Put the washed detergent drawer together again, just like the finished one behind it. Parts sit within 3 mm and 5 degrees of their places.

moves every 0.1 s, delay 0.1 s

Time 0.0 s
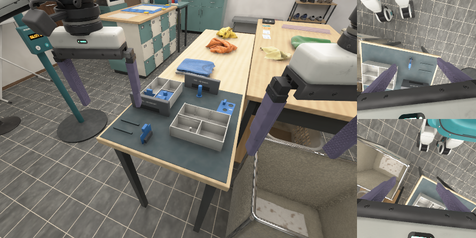C544 R553559290500600500400500505128e620520271 L460564331500600500400500505128e401521290 E502544

hold
B500500503
B500500512
B500500525
L499500500 B500500538
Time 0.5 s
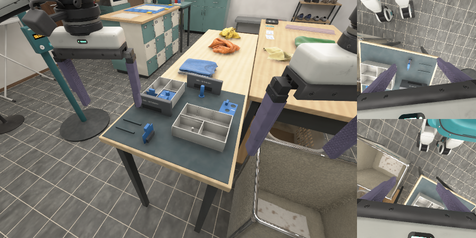C544 R553559290500600500400500505128e620520269 L460564331500600500400500505128e402521291 E502544

B500500548
R499500500 L499500500 B500500557
L499500499 B500500564
R499500501 B500500570
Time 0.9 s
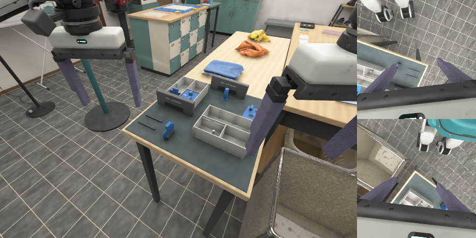C544 R552559290500600500400500505128e621520268 L460564331500600500400500505128e403521293 E502544

L499500500 B500500574
B500500576
B500500575
B500500572
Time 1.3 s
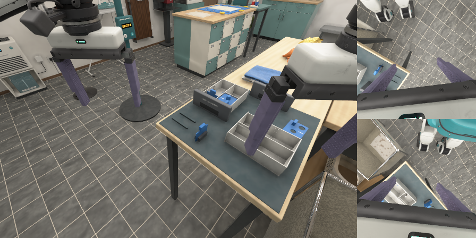C544 R552559290500600500400500505128e621520267 L459564331500600500400500505128e403521293 E502544

B500500567
B500500560
B500500552
L501500500 B500500542
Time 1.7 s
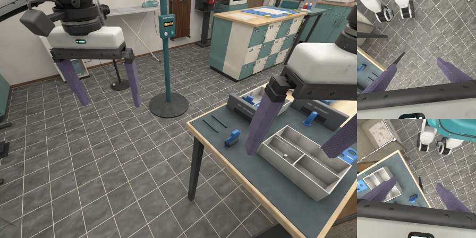C544 R552559290500600500400500505128e621520268 L459564331501600500400501505128e403521292 E502544

B500500531
R501500499 B500500519
L501500500 B501500507
L502500500 B507500500
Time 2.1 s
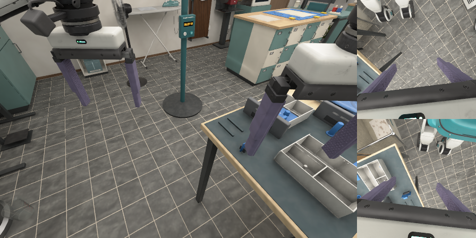C544 R553559290501600500400501505128e620520270 L460564331501600500400501505128e401521290 E502544

B518500499
L500501502 B531500500
B542500500
B551500500
